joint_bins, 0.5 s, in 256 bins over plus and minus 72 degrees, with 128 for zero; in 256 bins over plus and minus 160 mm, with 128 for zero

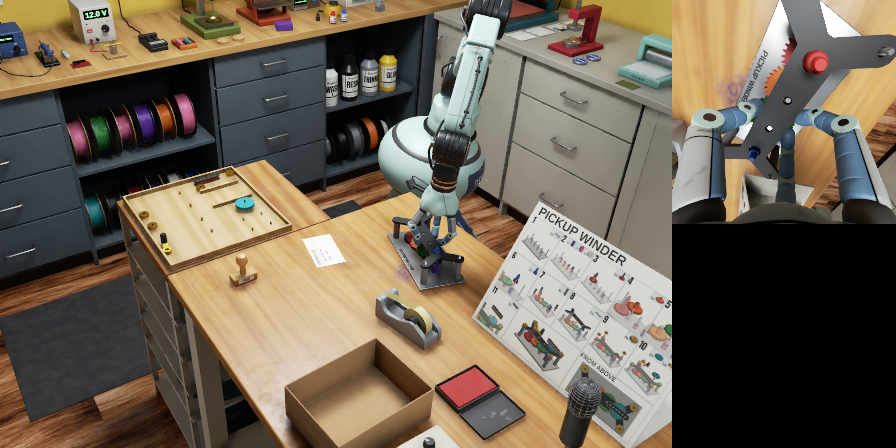R joints 75 35 101 6 41 -124, 88 -508 868, -8 -4 -100, 71 70 -9, 33, tips 0 -34 147, 13 14 143, -14 14 143. Torso joints 233. Base. Camera 527 -1807 1824, -40 73 -56, 88 48 1

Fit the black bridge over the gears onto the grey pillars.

128 128 128 128 128 128 116 128 103 132 151 144 133 107 143 133 128 128 128 128
